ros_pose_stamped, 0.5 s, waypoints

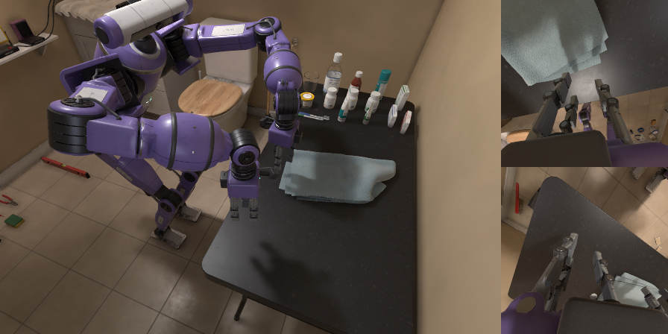R 611 -290 141, 0 0 -100, -34 94 0, 38. L 636 -16 103, 0 1 -100, -3 -100 -1, 44. Camera 811 -735 833, -26 64 -72, 93 38 0
right_pose: {position: {x: 0.6109, y: -0.2902, z: 0.1415}, orientation: {x: -0.174, y: 0.985, z: 0.000, w: 0.002}}
right_gripper: {position: 0.0382}
left_pose: {position: {x: 0.6364, y: -0.0163, z: 0.1027}, orientation: {x: -1.000, y: 0.016, z: 0.001, w: 0.003}}
left_gripper: {position: 0.0436}

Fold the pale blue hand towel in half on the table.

right_pose: {position: {x: 0.6108, y: -0.2903, z: 0.1409}, orientation: {x: -0.175, y: 0.985, z: 0.001, w: 0.001}}
left_pose: {position: {x: 0.6397, y: -0.0348, z: 0.0957}, orientation: {x: -0.999, y: -0.042, z: 0.002, w: 0.001}}
